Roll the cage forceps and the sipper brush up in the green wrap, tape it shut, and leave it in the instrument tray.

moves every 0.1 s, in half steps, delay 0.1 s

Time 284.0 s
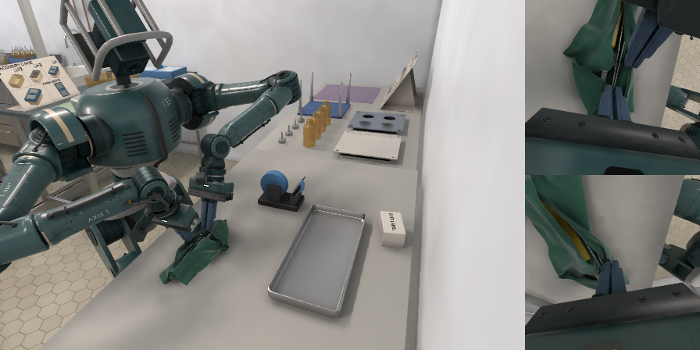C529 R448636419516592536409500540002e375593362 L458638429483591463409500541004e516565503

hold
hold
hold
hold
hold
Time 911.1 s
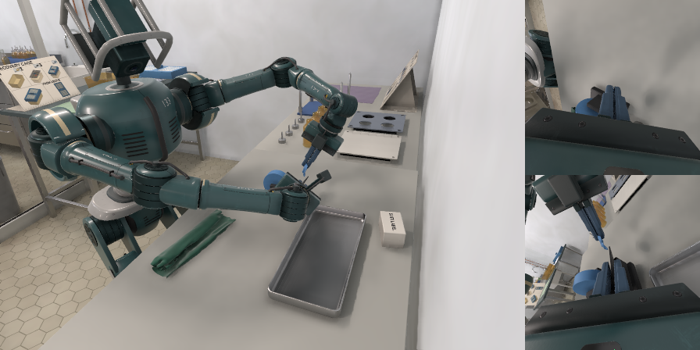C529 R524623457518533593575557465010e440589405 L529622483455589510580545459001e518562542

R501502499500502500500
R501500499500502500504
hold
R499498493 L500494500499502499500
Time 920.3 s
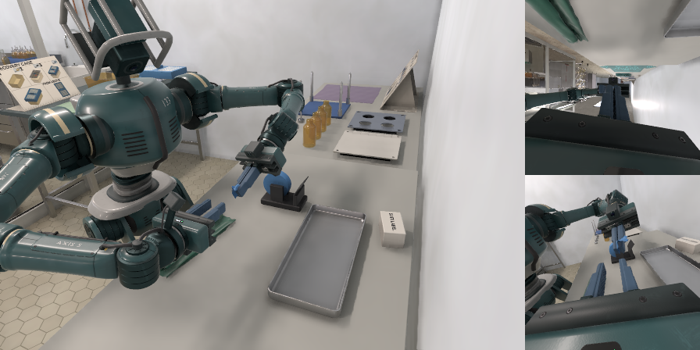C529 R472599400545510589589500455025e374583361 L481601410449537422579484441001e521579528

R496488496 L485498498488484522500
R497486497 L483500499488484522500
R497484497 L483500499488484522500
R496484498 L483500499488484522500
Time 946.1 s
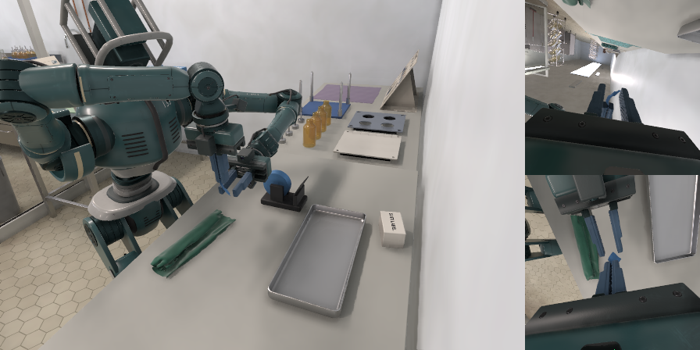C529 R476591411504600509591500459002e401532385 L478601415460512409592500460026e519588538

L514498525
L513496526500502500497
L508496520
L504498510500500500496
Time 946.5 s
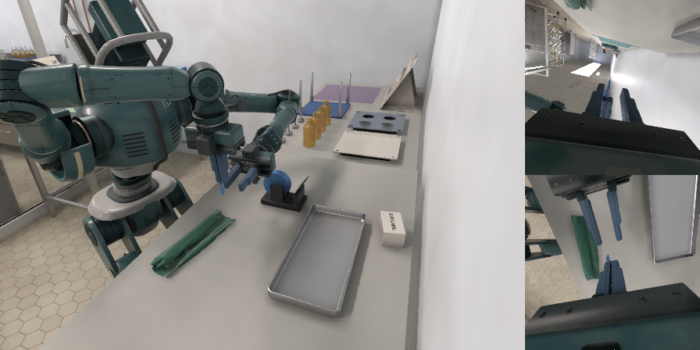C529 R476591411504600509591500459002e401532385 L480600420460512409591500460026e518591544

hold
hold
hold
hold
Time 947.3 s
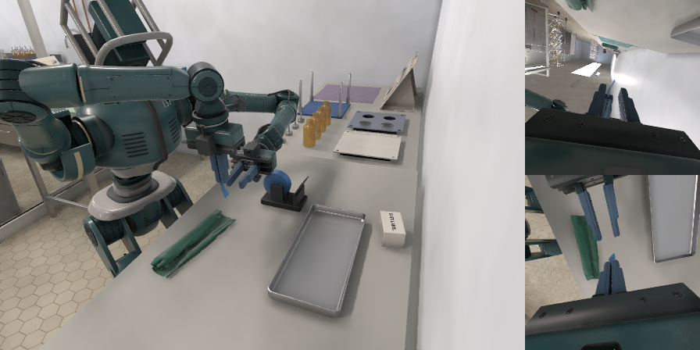C529 R476591411504600509591500459002e401532385 L480600420460512409592500460023e518590544

hold
hold
hold
hold
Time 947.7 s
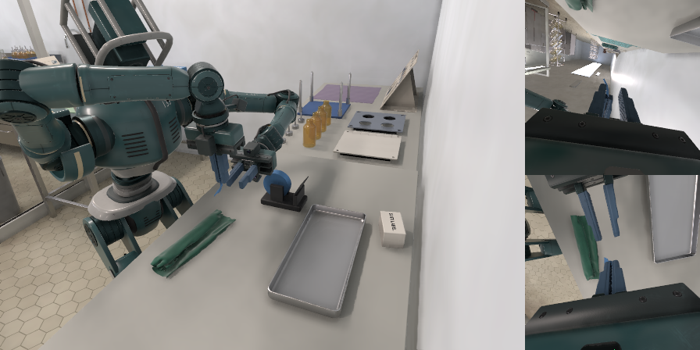C529 R476591411504600509591500459002e401532385 L480600420460512409592500460023e518590544

hold
hold
hold
hold
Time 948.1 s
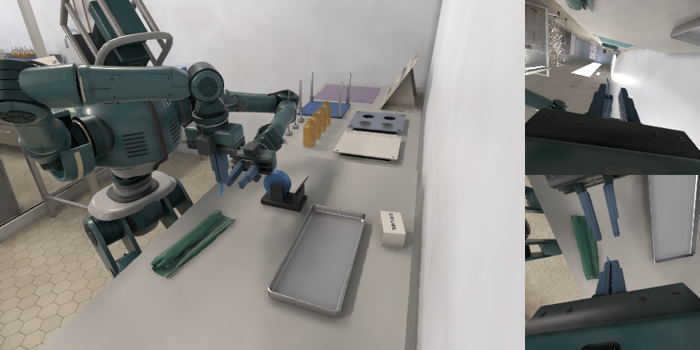C529 R476591411504600509591500459002e401532385 L480600420460512409592500460023e518590544

hold
hold
hold
hold
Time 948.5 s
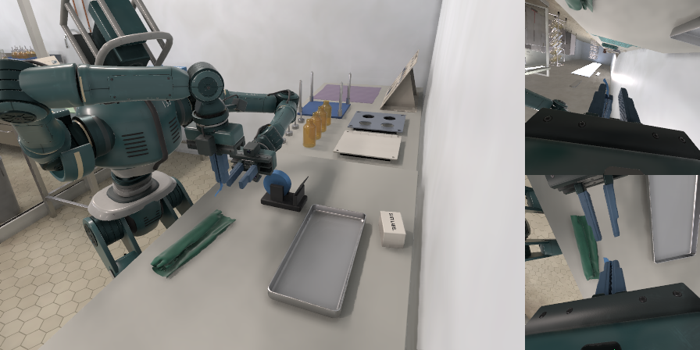C529 R476591411504600509591500459002e401532385 L480600420460512409592500460023e518590544

hold
hold
hold
hold
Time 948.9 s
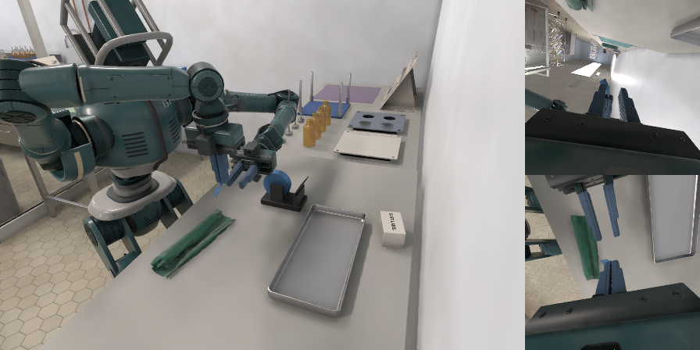C529 R476591411504600509591500459002e401532385 L480600420460512409592500460023e518590544

hold
hold
hold
hold
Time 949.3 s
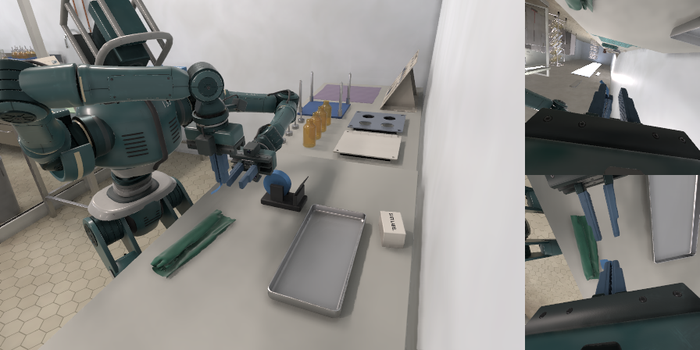C529 R476591411504600509591500459002e401532385 L480600420460512409592500460023e518590544

hold
hold
hold
hold
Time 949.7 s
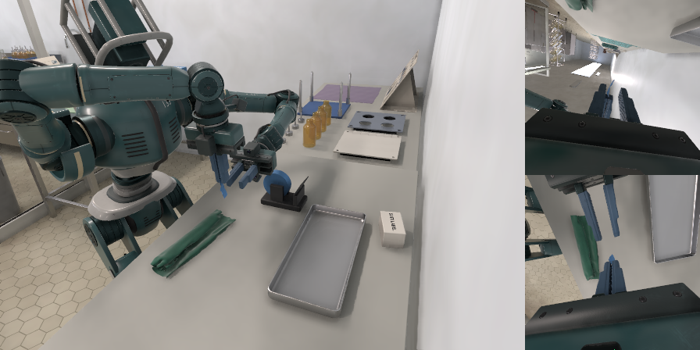C529 R476591411504600509591500459002e401532385 L480600420460512409592500460023e518590544

hold
hold
hold
hold
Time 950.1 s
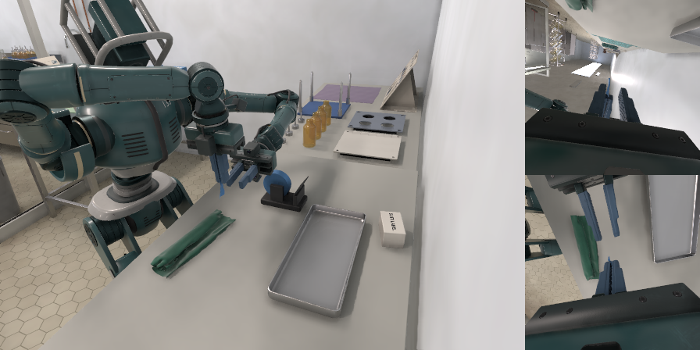C529 R476591411504600509591500459002e401532385 L480600420460512409592500460023e518590544

hold
hold
R501500499500514500500 L497506506506500495503
R502500496500528503500e497488508 L495512513512500489500
R500500494501536504500e498486510 L495514515515500487497
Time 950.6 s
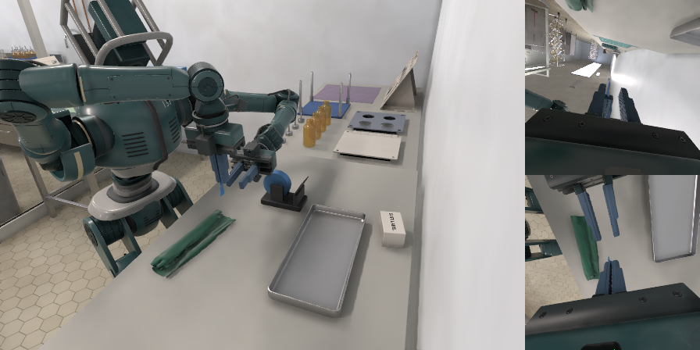C529 R476591410504600508587501451002e401531385 L480601422461517410592498460026e519585544

R500502494501536504500e497490508 L495516518513500488500
R500504494501536501500e497492506 L495516515513500488497
R500502494501534501500e497492506 L495516515515500487497
R499500493500534503500 L494514517515502487500
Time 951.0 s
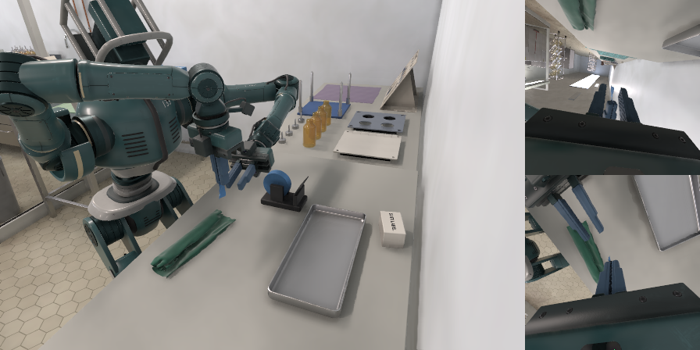C529 R476591409504600508574503433002e401529387 L479604425462527411591495460020e519572544

R500502494500534503500 L495516518516500488497
R502502496500536503500 L495516518516500488500
R499502496501536504500 L495516515515500487500
R500500494503536503500 L495516515513500488500
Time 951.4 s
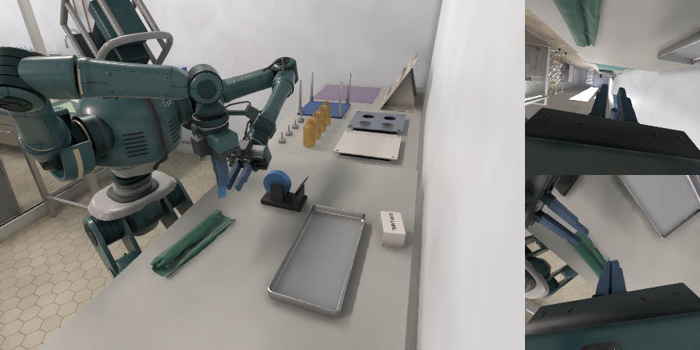C529 R476592408504600507554504416002e401528388 L478607428465540415591491459017e516557542

R500500494501534501500 L496514517513500488497
R500502494500534503500 L496514517515500487500
R502502496500534503500 L496516517516500488500
R502502493501536504500e502488514 L496516517516500488500
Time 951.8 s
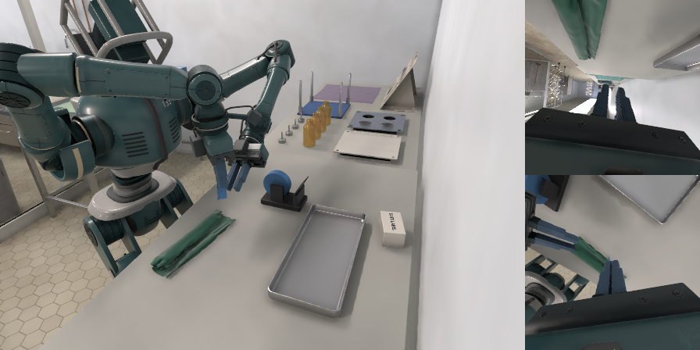C529 R476592407504600507529506404002e401526390 L477611432470553420590487457014e512544538

R502500493501536504500e501490513 L496516517515500487497
R500500494500536503500e500498503 L496514517515502487507
R500500494500534503500e499506493 L498514515515502489500
R500502494501534501500 L499508511e486480491
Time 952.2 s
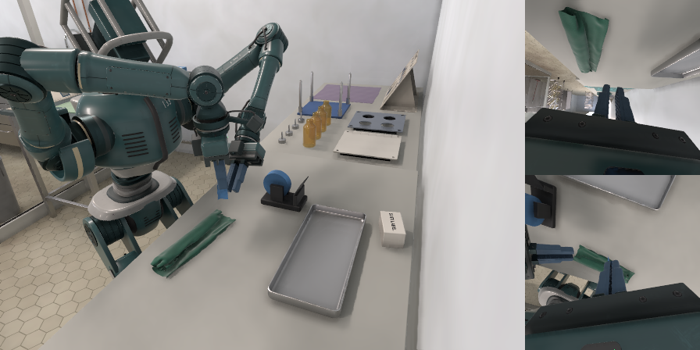C529 R476592406503600507506507400002e401526390 L476613435474562426588484455011e506533534

R499502496503532503500 L500504506503500497500e494492497
R497502497500522503500 Le499500501
L500500500500500500503
hold
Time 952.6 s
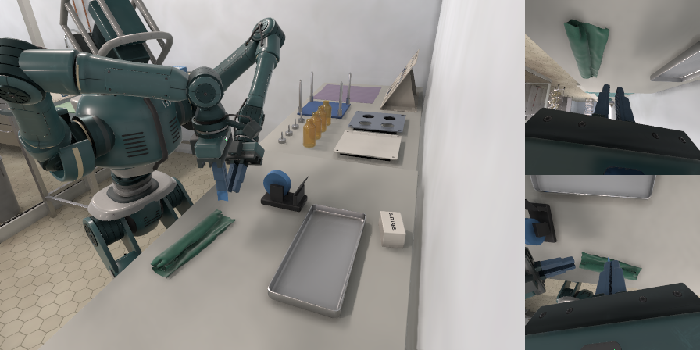C529 R476592405503600507487507401002e401525391 L476614437475564428588483455014e505532534

L499500499500500500497
hold
L500500500
R500500500500502500500
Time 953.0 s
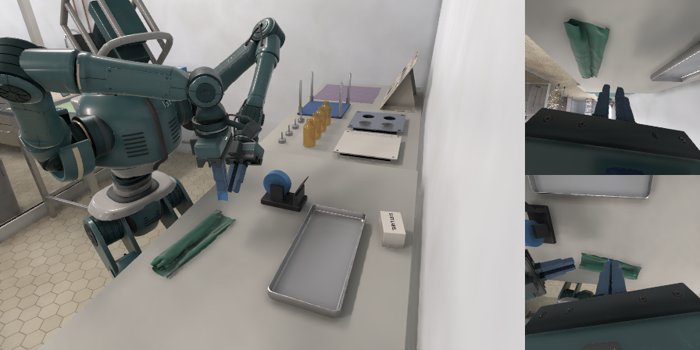C529 R476593405503600507487507401002e401525391 L476614436475564428588483455011e505532533

R500504497501514501500e500508492
R500506494501526501500e501512486
R500510492503532503500e501510489 L500500500500500500503
R499510493503532503500e499510490
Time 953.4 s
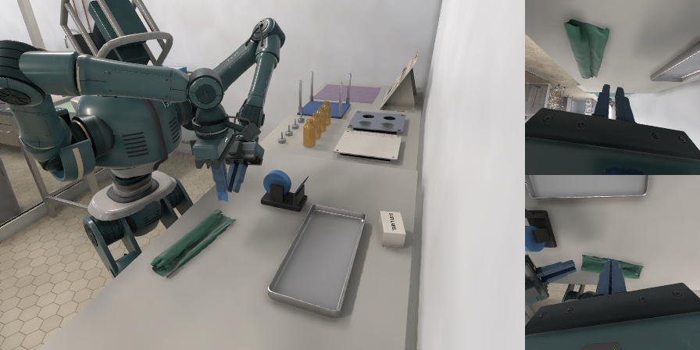C529 R476593404503600507476508403002e401527389 L476614436475564428588483455011e505532534

R499510493501534501500e499512487
R500508494501534501500 L500500500500500500497
R502510493503534503500
R500510492503534503500
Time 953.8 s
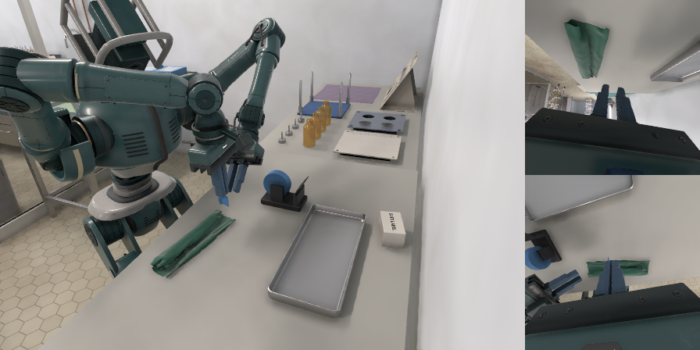C529 R476595402503600508453508412002e401528388 L476614436475564428588483455011e505532534

R499510493501534501500e499506496
R500508494501532501500e498510489
R500508494503532503500e500508492
R500508492503532503500e500502497 L500500500500500500503
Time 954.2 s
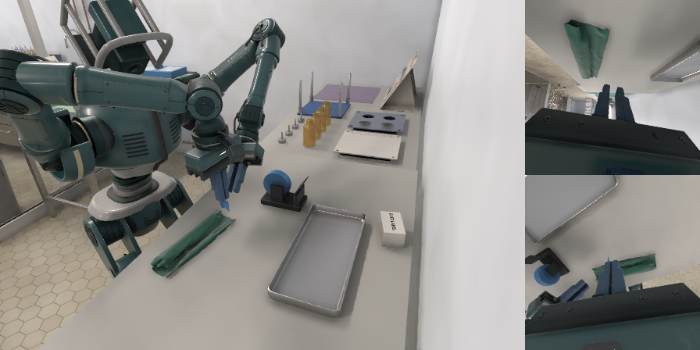C529 R476597401503600509431509428002e401529386 L476614436475564428588483455011e505532534

R499510493501534501500e500506494
R500508494501534501500e499512490
R499510493503534503500e500508492 L499500499500500500497
R499510493501532504500e500504497
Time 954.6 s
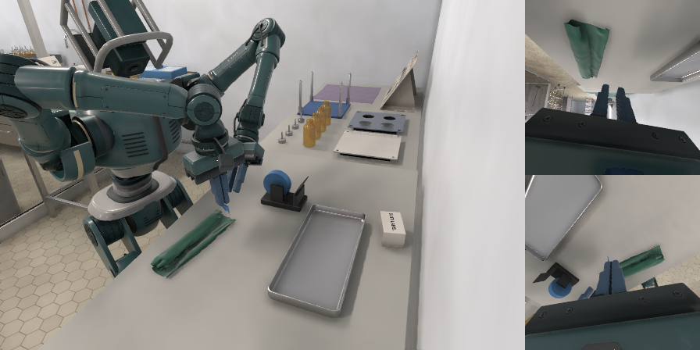C529 R476600399504599510416508447002e400531385 L476614436475564428588483455011e505532534

R499508493500532503500e500506494
R500510494501532504500e499512490 L501500501
R499512493503534506500e506510495
R499514493504532510500e511508501
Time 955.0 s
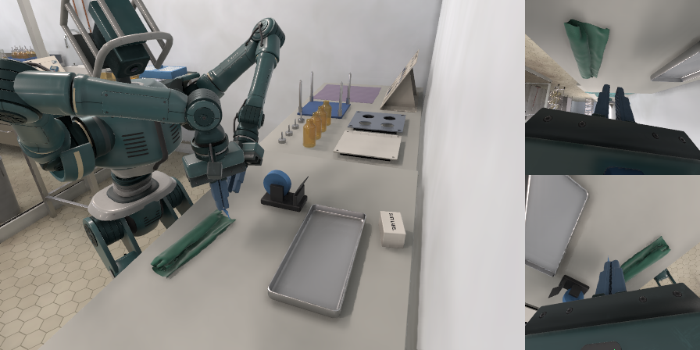C529 R476601398503599509406506465002e401533384 L476614437475564428588483455011e505532534

R499514496502530511500e517512501 L500500500500500500503
R500514497502530514500e520518495
R500516497502532514500e520516498
R500516497502532514500e520510504 L500500500500500500497
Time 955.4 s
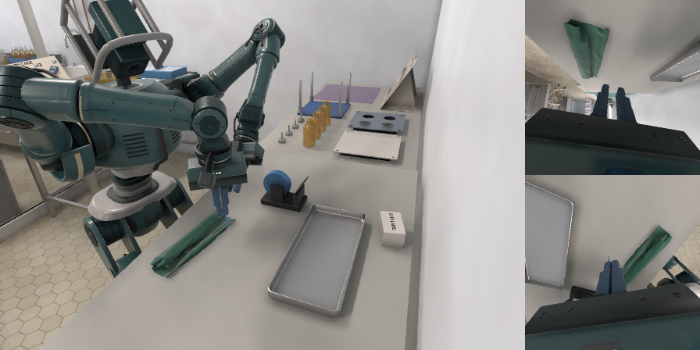C529 R476604397497599511401498487002e404536383 L476614436475564428588483455014e505532534

R500516497501532513500e518510505
R500516497501530513500e517516498
R500516497504530513500e515522492
R502514496504532513500e514520495
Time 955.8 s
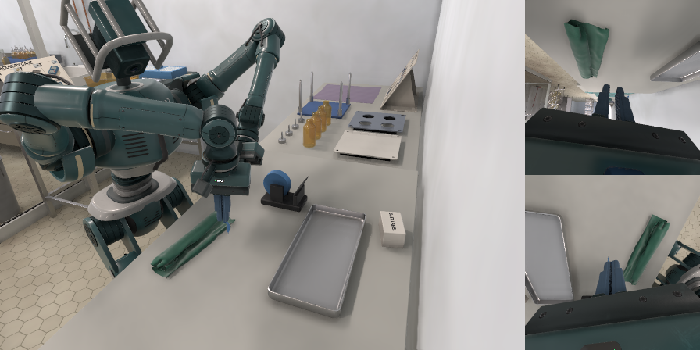C529 R476608396489598515402487512002e408539383 L476614437475564428588483455011e505532534

R500514497504532513500
R500514497501530513500 L500500500500500500503
R500514497501530513500e514518498
R500514497502530514500e512526492 L500500500500500500497
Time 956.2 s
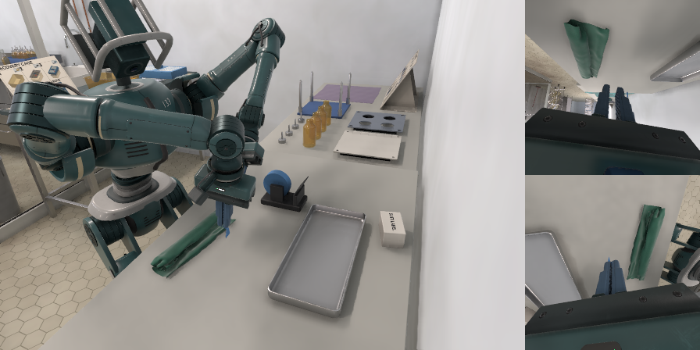C529 R476610396485597519407479531002e411542383 L476614437475564428588483455014e505532534

R500516497504532513500
R500518497504530513500
R501518499504518513500
R500520500506506513500
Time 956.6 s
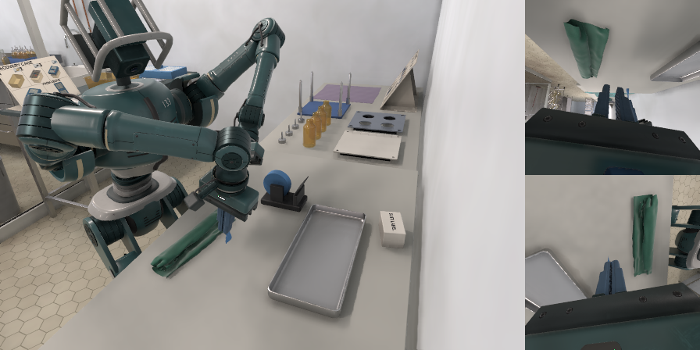C529 R476614395479594525419469550002e414546383 L476614437475564428588483455012e505532534

R499524499508500515500
R499524499509500516500 L499500499500500500503
R500524500511500515500
R500524500509500513500 L500500500500500500497
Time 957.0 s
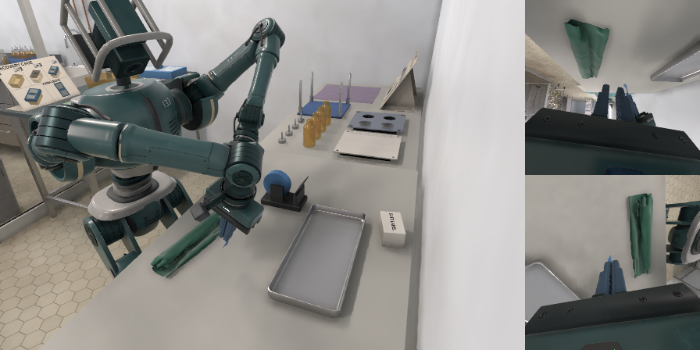C529 R476618395470591531423459548002e419553384 L476614436475564428588483455015e505532533

R499524501508500515500
R499522501508500515500
R500522500509500513500
R501522499508500512500
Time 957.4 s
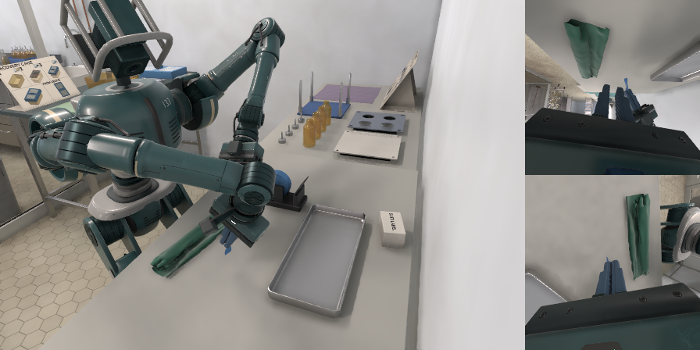C529 R475623395462585536427448545002e425560386 L476614436475564428588483455012e505532534

R500514500505500509500
hold
R500500500 L500500500500500500503
hold
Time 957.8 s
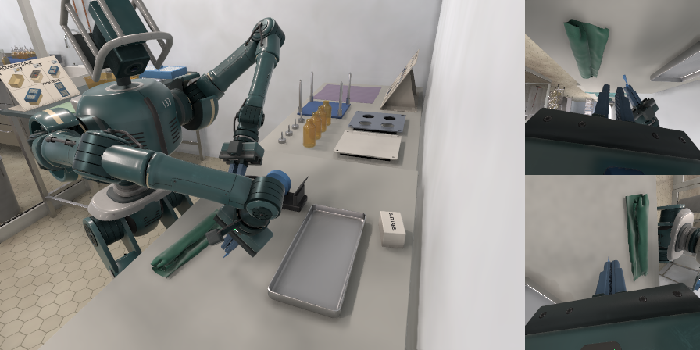C529 R475625395457582539430443543002e427563387 L476614436475564428588483455012e505532533

L500500500500500500496
L500500500
hold
hold
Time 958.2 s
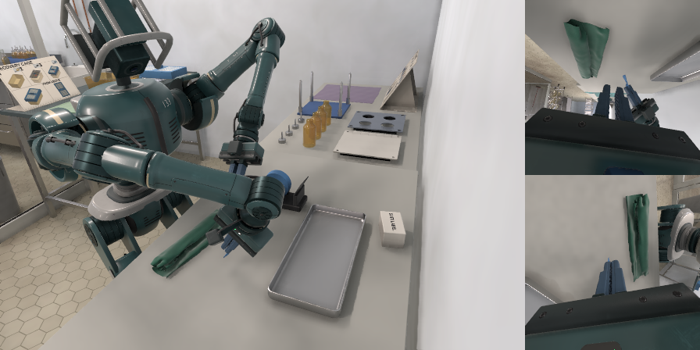C529 R476625395458582539430443543002e427563387 L476614436475564428588483455010e505532534

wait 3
L497498497499500501500
L495494491496500501500
L492488485493502504500
L491482481490502504500
L490478477486500505500
